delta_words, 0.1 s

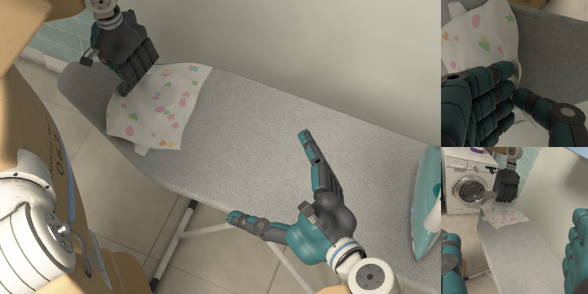R 157 1034 535, -48 34 81, 74 -34 58, 156, tips 0 -96 181, 43 93 184, 14 93 184, -14 93 184, -43 93 184. L -162 1287 966, 17 98 -10, -84 20 51, 0, tips 0 11 177, 43 -11 182, 14 -11 182, -14 -11 182, -43 -11 182. Camera 2240, 4 86 51, 100 -5 0

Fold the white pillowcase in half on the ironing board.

R right 0 tipaway 0t500500500i500500500m500500500r500500500l500500500 L left 3 away 1 open 1t500498499i500502499m500502499r500502499l500502499
